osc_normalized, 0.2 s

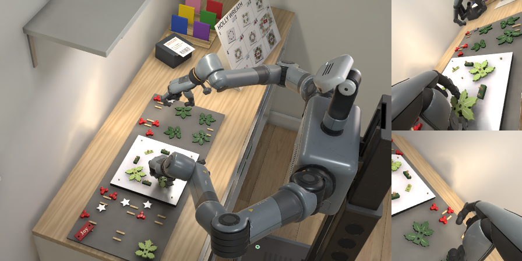R 573 -213 99, 0 0 -100, 98 20 0, 30, tips 17 15 108, 27 78 109, 6 44 75, -13 41 66. L 529 101 57, 0 0 -100, -75 67 0, 21, tips 16 -21 123, 26 -72 124, 6 -45 64, -13 -42 57. Base. Camera 242 1154 1486, 12 -67 -73, -96 -26 7

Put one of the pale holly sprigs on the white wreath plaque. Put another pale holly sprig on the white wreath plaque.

[0.000, 0.000, 0.000, 0.000, 0.000, 0.000, 0.37, 0.000, 0.000, 0.000, 0.000, 0.000, 0.000, 0.000, 0.000, 0.000, 0.000, 0.000, 0.000, -0.004, 0.010, -0.004, 0.000, 0.000, 0.042, 0.87, 0.000, 0.000, 0.000, 0.000, 0.000, 0.000, 0.000, 0.000, 0.000, 0.000, 0.000, 0.000, 0.000, 0.000, 0.000]
